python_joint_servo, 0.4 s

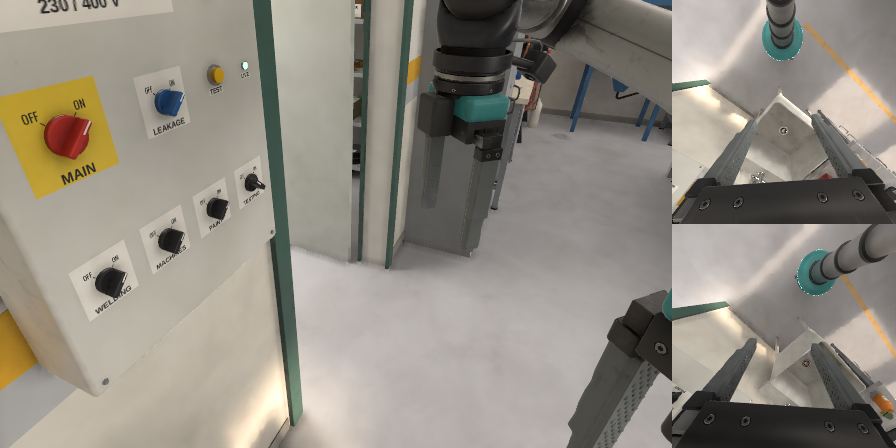R joints 31 102 -14 129 -70 96 -140, 248 -326 1346, 1 3 -100, 6 100 3, 80. L joints 110 19 -89 103 110 -93 85, 339 -17 1364, 0 0 -100, 0 100 0, 80. Torso joints 530. Camera 494 4 1583, -28 -80 -53, -94 33 -1
right.servo_j([0.549, 1.772, -0.243, 2.255, -1.219, 1.681, -2.451])
right.gripper.move(0.080)
left.servo_j([1.916, 0.331, -1.553, 1.798, 1.918, -1.622, 1.480])
left.gripper.move(0.080)
torso.move(0.530)

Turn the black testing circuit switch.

right.servo_j([0.640, 1.875, -0.546, 2.056, -1.210, 1.393, -2.355])
left.servo_j([1.916, 0.332, -1.553, 1.800, 1.918, -1.622, 1.481])
